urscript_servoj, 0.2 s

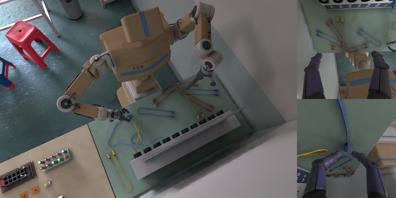R joints 95 65 -123 124 -39 3 -37, 285 -241 834, 0 50 -86, -100 2 1, 24, tips 0 -21 146, 0 20 147. L joints 159 2 -146 83 -54 73 -111, 394 193 1197, 0 0 -100, 0 -100 0, 126, tips 0 75 146, 0 -74 147. Torso joints 487. Base. Camera 663 -278 2144, -31 16 -94, 45 89 1
servoj([1.6590, 1.1287, -2.1528, 2.1570, -0.6798, 0.0551, -0.6391]) # right
rq_move(206) # right
set_thumb([0.000, -0.021, 0.146]) # right
set_index([0.000, 0.020, 0.147]) # right
servoj([2.7787, 0.0362, -2.5521, 1.4417, -0.9385, 1.2715, -1.9426]) # left
rq_move(0) # left
set_thumb([0.000, 0.075, 0.146]) # left
set_index([0.000, -0.074, 0.147]) # left
set_torso([0.487])
set_base([0.000, 0.000, 0.0000])

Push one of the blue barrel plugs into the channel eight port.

servoj([1.6038, 1.1112, -2.1595, 2.1325, -0.6356, 0.0160, -0.6571]) # right
rq_move(207) # right
set_thumb([0.000, -0.020, 0.146]) # right
set_index([0.000, 0.020, 0.146]) # right
servoj([2.7792, 0.0366, -2.5518, 1.4425, -0.9387, 1.2714, -1.9425]) # left
set_base([0.000, 0.000, -0.0004])
